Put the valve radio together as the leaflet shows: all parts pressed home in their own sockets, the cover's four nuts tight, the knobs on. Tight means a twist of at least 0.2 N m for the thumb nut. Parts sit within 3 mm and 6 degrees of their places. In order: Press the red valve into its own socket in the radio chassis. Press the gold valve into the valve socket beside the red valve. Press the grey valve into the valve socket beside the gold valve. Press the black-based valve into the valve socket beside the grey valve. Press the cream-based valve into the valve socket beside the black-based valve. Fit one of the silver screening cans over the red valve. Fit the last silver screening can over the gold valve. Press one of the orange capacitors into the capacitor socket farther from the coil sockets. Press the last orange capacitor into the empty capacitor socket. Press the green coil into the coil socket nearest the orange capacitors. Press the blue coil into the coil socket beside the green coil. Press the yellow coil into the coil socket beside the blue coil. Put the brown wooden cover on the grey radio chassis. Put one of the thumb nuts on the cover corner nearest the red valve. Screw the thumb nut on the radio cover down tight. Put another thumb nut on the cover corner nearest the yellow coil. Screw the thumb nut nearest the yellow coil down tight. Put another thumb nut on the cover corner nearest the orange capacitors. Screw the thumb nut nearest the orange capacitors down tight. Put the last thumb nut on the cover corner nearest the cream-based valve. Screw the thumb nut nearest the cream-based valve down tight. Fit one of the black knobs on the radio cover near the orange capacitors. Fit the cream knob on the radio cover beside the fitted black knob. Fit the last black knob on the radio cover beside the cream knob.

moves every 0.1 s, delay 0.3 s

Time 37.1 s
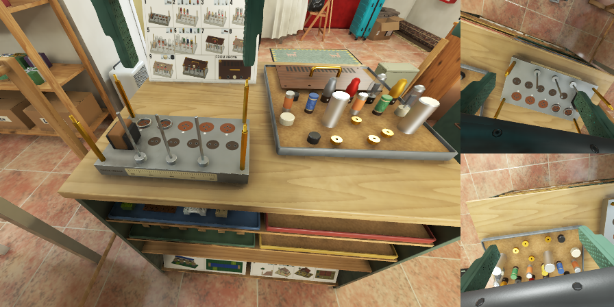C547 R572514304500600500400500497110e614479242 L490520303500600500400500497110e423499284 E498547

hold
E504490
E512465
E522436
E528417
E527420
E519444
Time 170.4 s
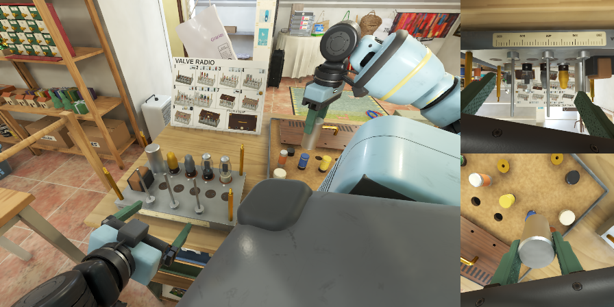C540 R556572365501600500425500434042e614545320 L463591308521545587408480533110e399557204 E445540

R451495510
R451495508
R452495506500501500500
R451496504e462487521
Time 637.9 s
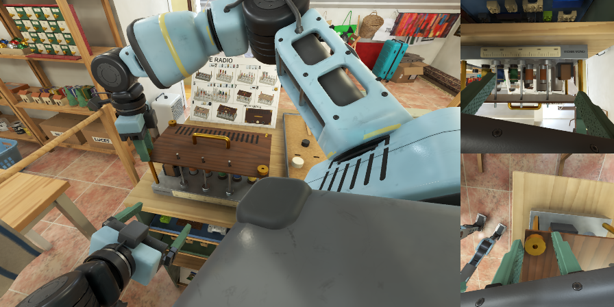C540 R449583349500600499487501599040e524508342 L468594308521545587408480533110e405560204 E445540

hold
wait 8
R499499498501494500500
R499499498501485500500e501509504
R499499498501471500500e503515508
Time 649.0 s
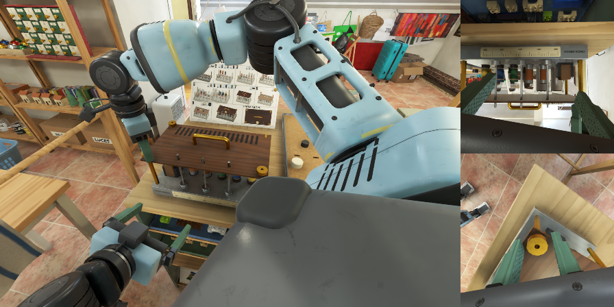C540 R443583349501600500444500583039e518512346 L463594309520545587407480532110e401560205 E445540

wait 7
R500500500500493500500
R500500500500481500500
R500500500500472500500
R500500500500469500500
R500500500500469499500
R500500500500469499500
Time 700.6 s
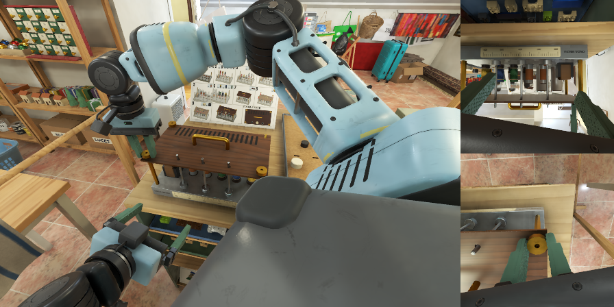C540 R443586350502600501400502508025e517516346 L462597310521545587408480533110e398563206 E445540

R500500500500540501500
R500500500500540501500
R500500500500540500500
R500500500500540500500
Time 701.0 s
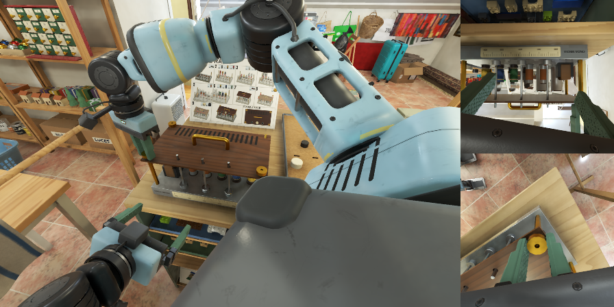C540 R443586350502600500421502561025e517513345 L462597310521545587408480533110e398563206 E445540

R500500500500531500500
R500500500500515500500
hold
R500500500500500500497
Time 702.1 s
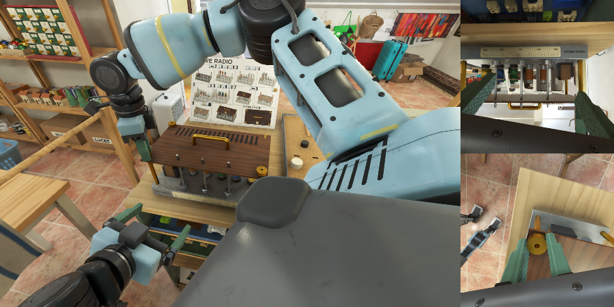C540 R443586350501600499475501597025e516509343 L462597310521545587408480533110e398563206 E445540

hold
hold
hold
hold
hold
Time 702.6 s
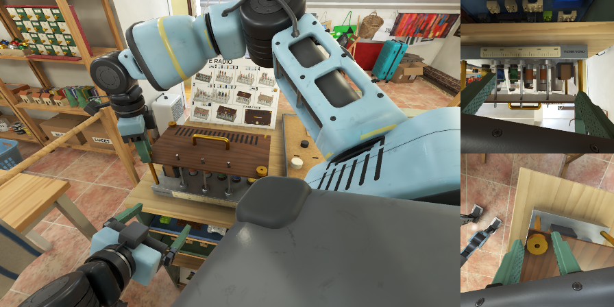C540 R443586350501600499475502597039e517511344 L462597310521545587408480533110e398563206 E445540

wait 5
R500500500500500500497
hold
R500500500500500500497
hold
R500500500500500500497
hold
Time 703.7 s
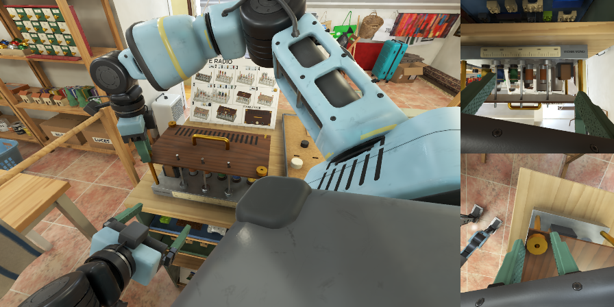C540 R443586350501600499475501597033e517511344 L462597310521545587408480533110e398563206 E445540

R500500500500500500497
hold
R500500500500500500497
hold
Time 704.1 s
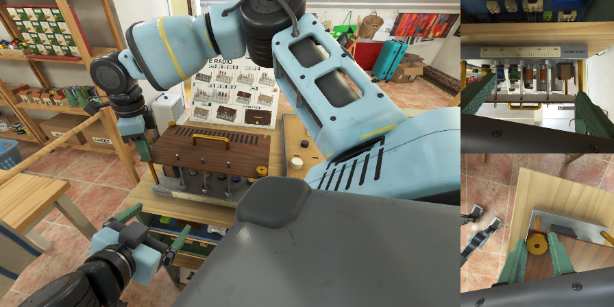C540 R443586350501600499475501597027e517511344 L462597310521545587408480533110e398563206 E445540

R500500500500500500497
hold
R500500500500500500497
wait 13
R500500500500500500514
hold
hold
hold
hold
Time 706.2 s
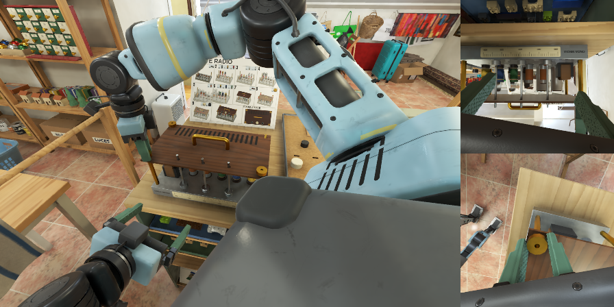C540 R443586350501600499475501597035e517511344 L462597310521545587408480533110e398563206 E445540

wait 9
R500500500500493500500
R500500500500481500500
R500500500500472500500
R500500500500469500500
R500500500499469500500
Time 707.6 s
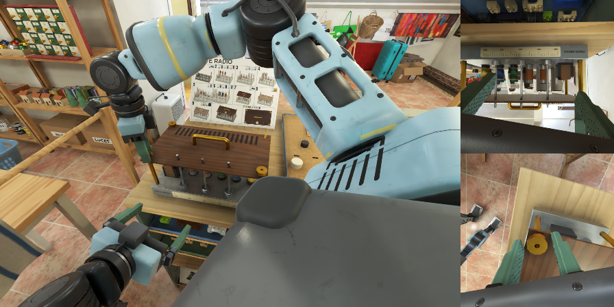C540 R443586350501600499471501596039e517511344 L462597310521545587408480533110e398563206 E445540

R500500500499469500500
R500500501500469501500
R501501500500469500500
R500500500500469500500
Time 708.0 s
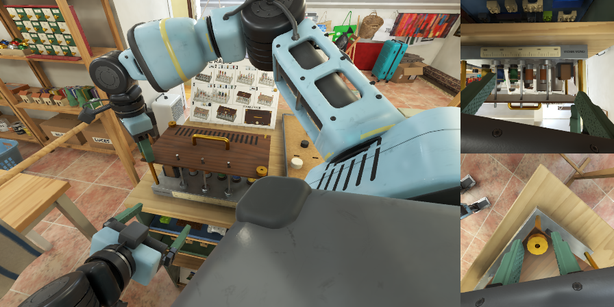C540 R443586350501600499433502574039e517513345 L462597310521545587408480533110e398563206 E445540

R500500500500469500500
R500500500500469500500
R500500500499469500500
R500500500499469500500
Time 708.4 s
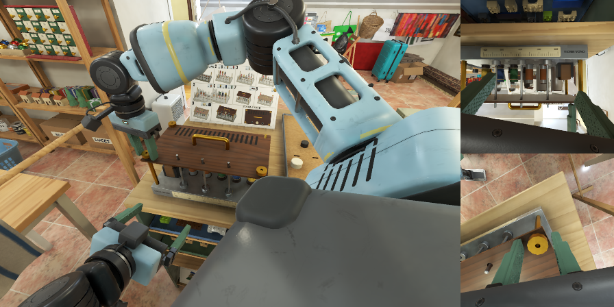C540 R443586350501600499407502537039e517515346 L462597310521545587408480533110e398563206 E445540

R500500500500469501500
R500500499500468501500
R500500500500468500500
R500500500500469500500
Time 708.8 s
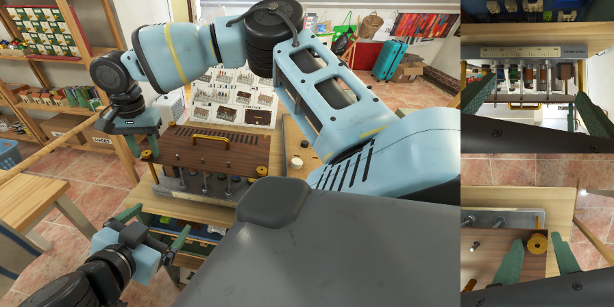C540 R443586350502600499400501491039e518516347 L462597310521545587408480533110e398563206 E445540

R500500500500469500500
R500500500500469500500
R500500500500469500500
R500500500500469500500
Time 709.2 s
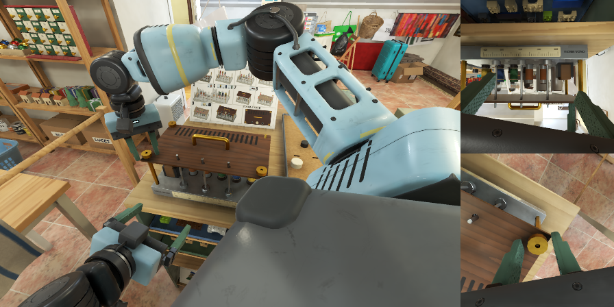C540 R443586350501600500415501447039e518518347 L462597310521545587408480533110e398563206 E445540

R500500500500469500500
R500500500499469500500
R500500500499469500500
R500501501500469500500
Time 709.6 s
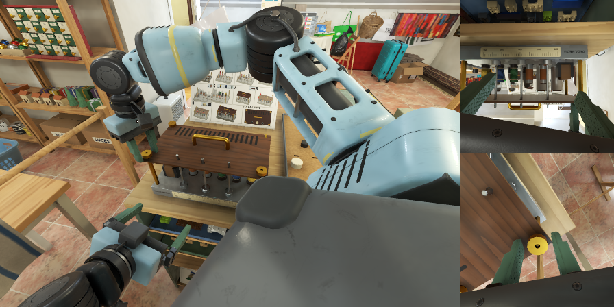C540 R443586350501600500448501415039e519519348 L462597310521545587408480533110e398563206 E445540

R500500500500469500500
R500500500500469500500
R500500500500476501500
R500500500500488500500
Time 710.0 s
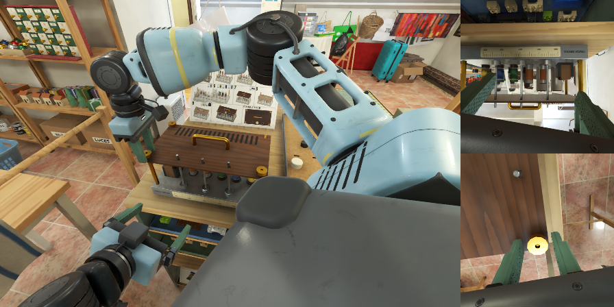C540 R443586350501600500492500400039e519521348 L462597310521545587408480533110e398563206 E445540

hold
R499500499500500500500
hold
hold
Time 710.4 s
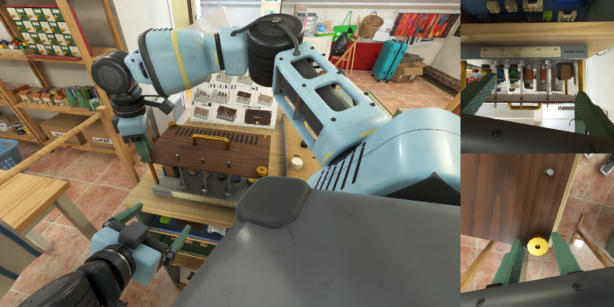C540 R443586350500600500525500403039e519521349 L462597310521545587408480533110e398563206 E445540

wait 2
R500500500500500500497
hold
R500500500500500500497
hold
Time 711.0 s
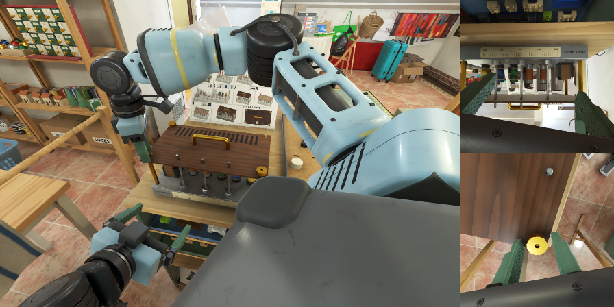C540 R443586350500600500525500403039e519521349 L462597310521545587408480533110e398563206 E445540

R500500500500500500497
hold
R500500500500500500497
hold
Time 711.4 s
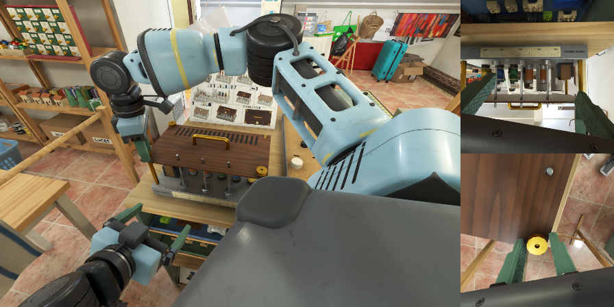C540 R443586350500600500525500403033e519521349 L462597310521545587408480533110e398563206 E445540

R500500500500500500497
hold
R500500500500500500497
hold
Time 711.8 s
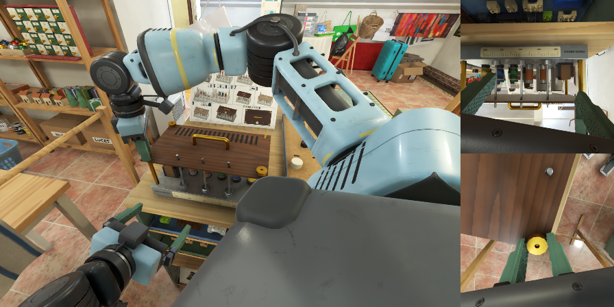C540 R443586350500600500525500403027e519521349 L462597310521545587408480533110e398563206 E445540

hold
R500500500500500500497
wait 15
R500500500500504500500
R500500500500510500500
R500500500500514500500
R500500500500515500500
R500500500500516500500
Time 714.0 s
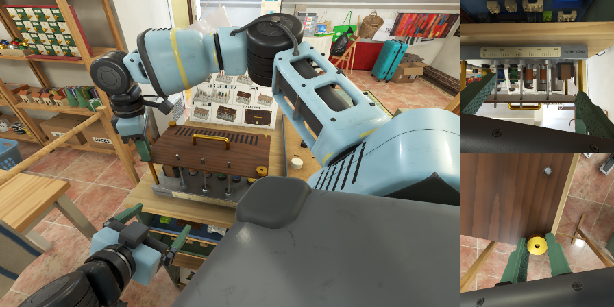C540 R443586350500600500521500402025e519521349 L462597310521545587408480533110e398563206 E445540

R500500500500516500500
R500500500500515500500
R500500500500515500500
R500500500500516500500
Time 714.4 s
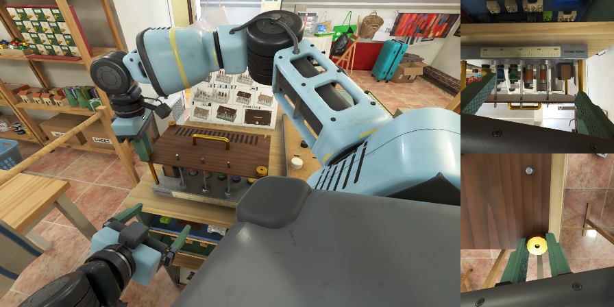C540 R443586350500600500498500400025e519520348 L462597310521545587408480533110e398563206 E445540

R500500500500516500500
R500500500500515500500
R500500500500515499500
R500500500500516499500
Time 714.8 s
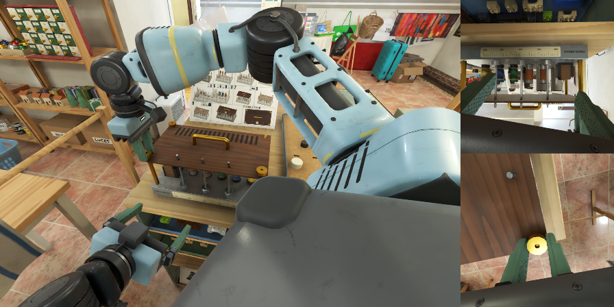C540 R443586350500600500475500403025e519519348 L462597310521545587408480533110e398563206 E445540

R500500500500516500500
R500500500500515500500
R500500500500515500500
R500500500500516500500
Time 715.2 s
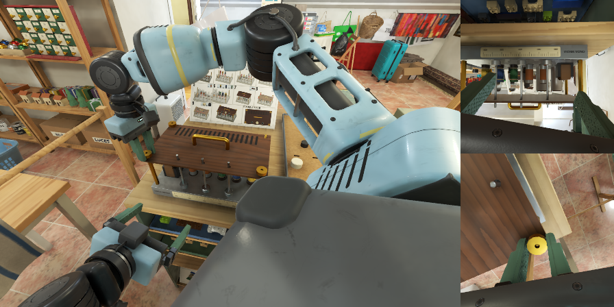C540 R443586350501600500454500411025e518518347 L462597310521545587408480533110e398563206 E445540

R500500500501516500500
R500500500501512500500
hold
hold
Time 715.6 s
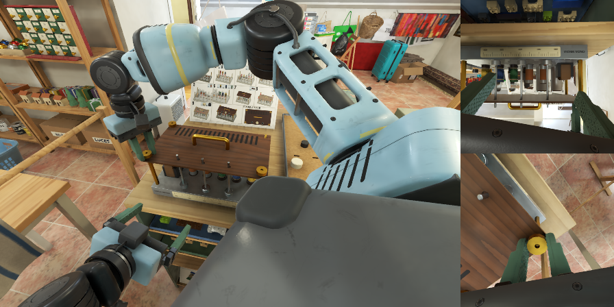C540 R443586350501600499434500425025e518517347 L462597310521545587408480533110e398563206 E445540

hold
R500500500500509500500
R500500500500524500500
R500500500500535500500
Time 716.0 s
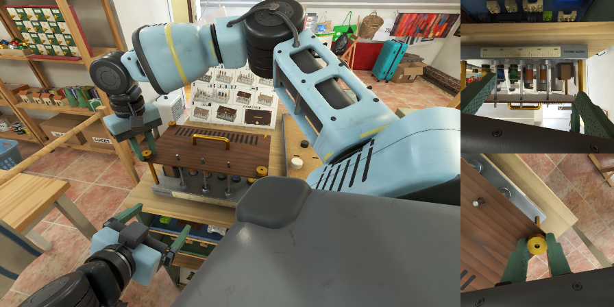C540 R443586350501600500429501430025e518516347 L462597310521545587408480533110e398563206 E445540

R500500500500539499500
R500500500500539499500
R500500500500539500500
R500500500501539500500
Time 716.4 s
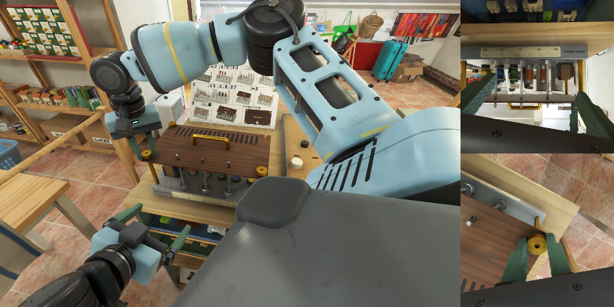C540 R443586350501600500408501461025e518515346 L462597310521545587408480533110e398563206 E445540

R500500500501539500500
R500500500500539500500
R500500500500539499500
R500500500500539499500
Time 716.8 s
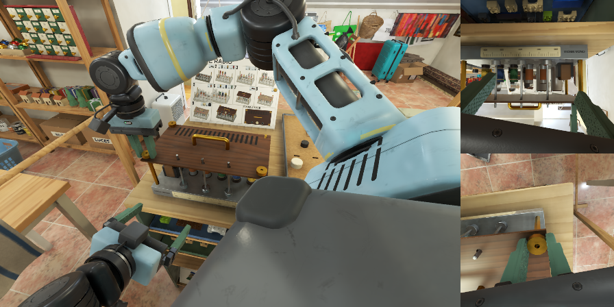C540 R443586350501600500402501518025e517512344 L462597310521545587408480533110e398563206 E445540

R500500500500539500500
R500500500500531500500
R500500500500515500500
hold
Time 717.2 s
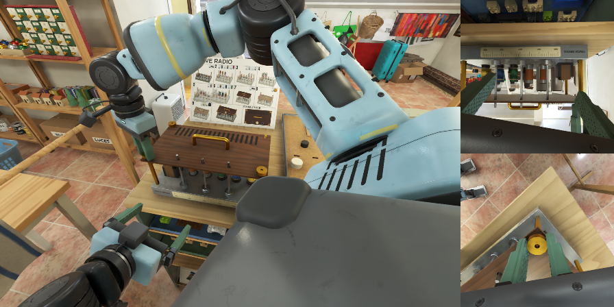C540 R443586350501600499428502569025e516509343 L462597310521545587408480533110e398563206 E445540

hold
R500500500500500500514
hold
hold
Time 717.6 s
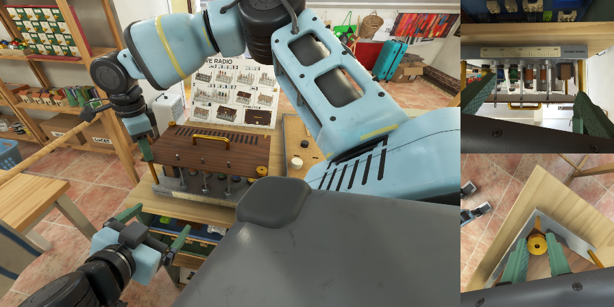C540 R443586350501600499443502582025e516509343 L462597310521545587408480533110e398563206 E445540

hold
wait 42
R500500500500508500500e503507505
R500500500500516500500e504512508
R501500500500519500500e504512507
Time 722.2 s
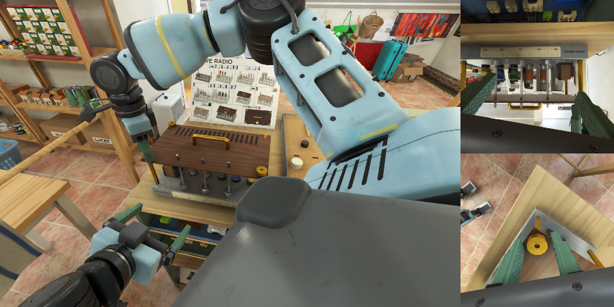C540 R443586350501600499443502582039e516509343 L462597310521545587408480533110e398563206 E445540

R500500500500520500500e503509505
R500500500500520500500
R499499500500518500500
R500501500500511499500
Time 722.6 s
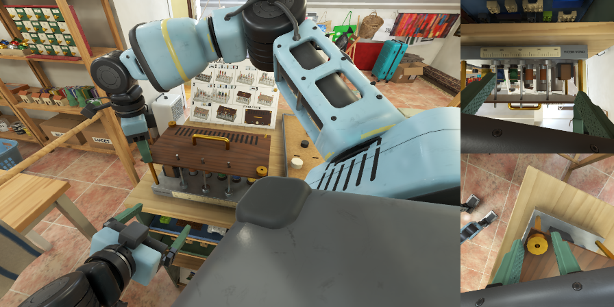C540 R443586349500600498463502593039e517513345 L462597310521545587408480533110e398562206 E445540

hold
hold
R500500500500500500497
hold
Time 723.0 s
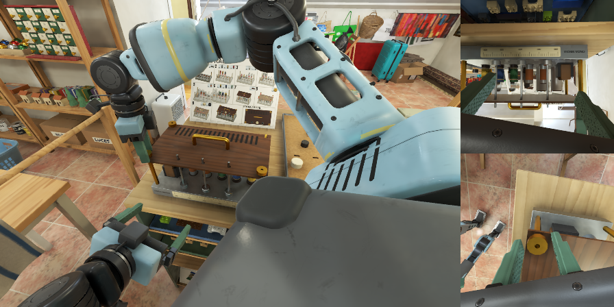C540 R443586350501600498483502599039e517513345 L462597310521545587408480533110e398562206 E445540

R500500500500500500497
hold
R500500500500500500497
hold
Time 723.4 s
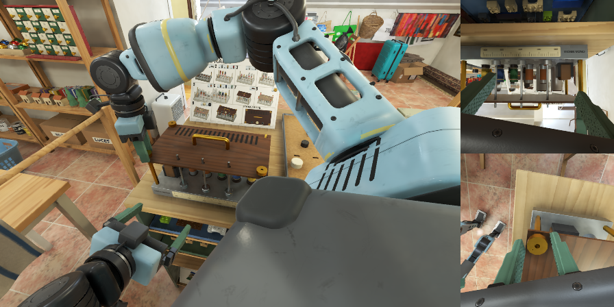C540 R443586350501600498484502599033e517513345 L462597310521545587408480533110e398562206 E445540

R500500500500500500497
hold
R500500500500500500497
hold
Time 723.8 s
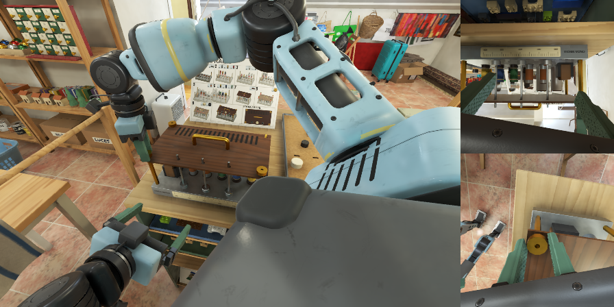C540 R443586350501600498484502599027e517513345 L462597310521545587408480533110e398562206 E445540

R500500500500500500497
hold
R500500500500500500497
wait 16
R500500500500504500500
R500500501500505500500
R500500501500503500500
hold
hold
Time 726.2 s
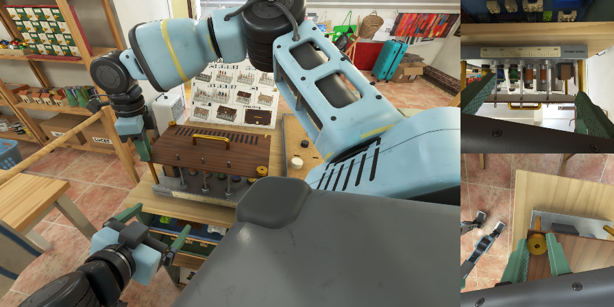C540 R443586350501600498486502599025e517513345 L462597310521545587408480533110e398562206 E445540

R500500500
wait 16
R500500500500500500514
hold
hold
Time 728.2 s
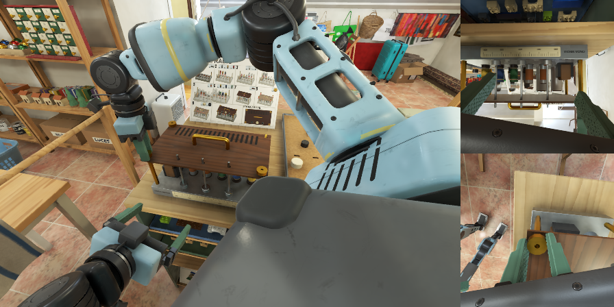C540 R443586350501600498488502599025e517513345 L462597310521545587408480533110e398562206 E445540

hold
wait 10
R500500500500496500500
R500500500500488500500
R500500500500482500500
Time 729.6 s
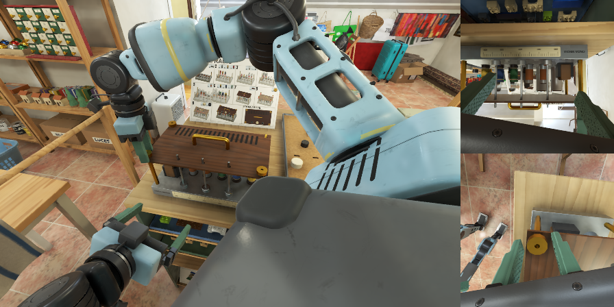C540 R443586350501600498488502599039e517513345 L462597310521545587408480533110e398562206 E445540

R500500500500480500500
R500500500500480500500
R501500500500480500500
R501500500500484500500
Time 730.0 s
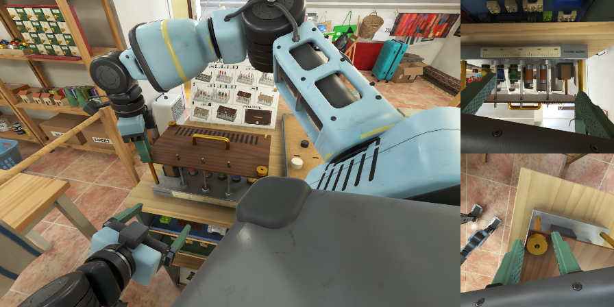C540 R443586350501600499470502595039e517513345 L462597310521545587408480533110e398562206 E445540

hold
hold
R499500500499500500500
hold
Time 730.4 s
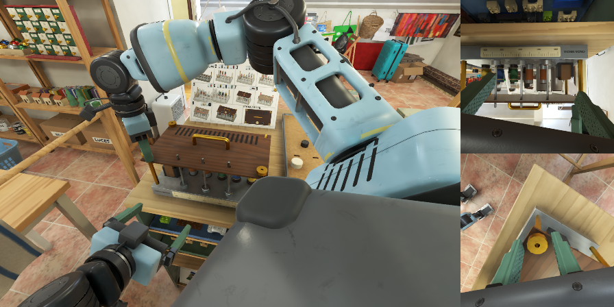C540 R443586350501600499447502585039e518514346 L462597310521545587408480533110e398562206 E445540

R500500500500500500500
R500500500
hold
hold
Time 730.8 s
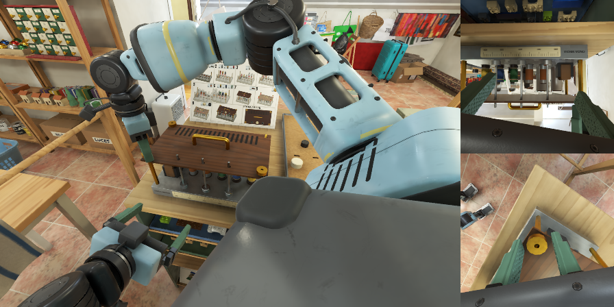C540 R443586350501600498446502584039e518515346 L462597310521545587408480533110e398562206 E445540

R500500500500500500497
hold
R500500499500500500497
R500500500500500500497
R500500500500500500497
R500500500500500500497
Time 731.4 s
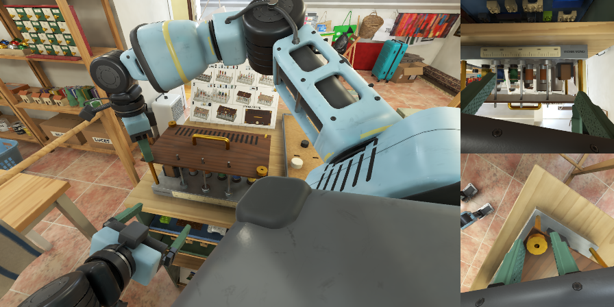C540 R443586350501600498446502584036e518515346 L462597310521545587408480533110e398562206 E445540

R500500500500500500497
R500500500500500500497
R500500500500500500497
R500500500500500500497
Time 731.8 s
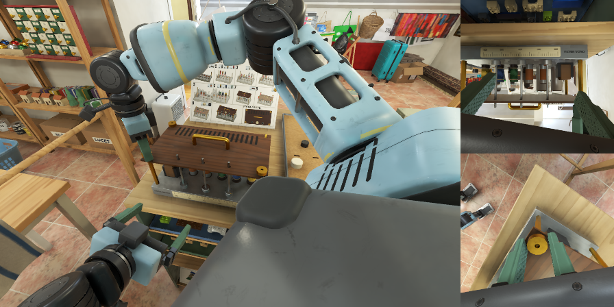C540 R443586350501600498446502584030e518515346 L462597310521545587408480533110e398562206 E445540

R500500500500500500497
R500500500500500500497
hold
R500500500500500500497
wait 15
R500500500500506500500
R500500500500517500500
R500500500500525500500
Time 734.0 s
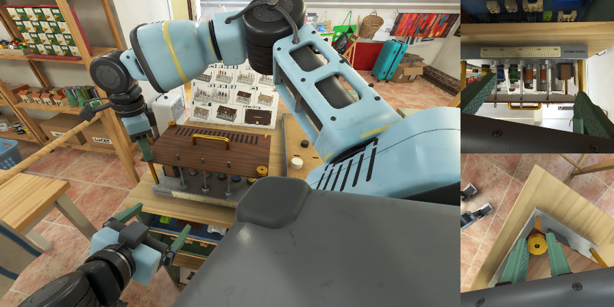C540 R443586350501600498446502584025e518514346 L462597310521545587408480533110e398562206 E445540

R500500500500521500500
R500500500500511500500
hold
hold
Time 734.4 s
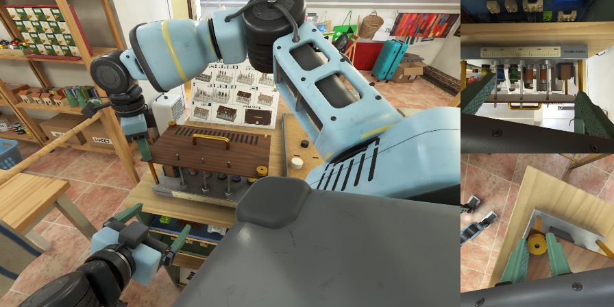C540 R443586350501600498466502594025e517513345 L462597310521545587408480533110e398562206 E445540

R500500500500500500514
hold
hold
hold
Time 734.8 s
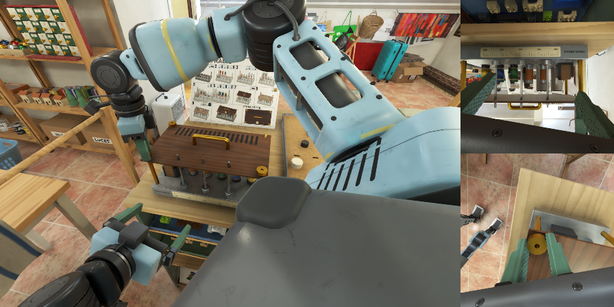C540 R443586350501600498475502597025e517513345 L462597310521545587408480533110e398562206 E445540

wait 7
R500500500500493500500
R500500500500481500500
R500500500500472500500
R500500500500469500500
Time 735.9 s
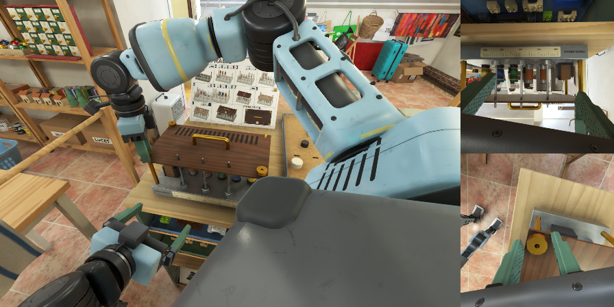C540 R443586350501600498475502597039e517513345 L462597310521545587408480533110e398562206 E445540

R500500500499469500500
R501500500499469500500
R500500500500469500500
R500500500500469500500
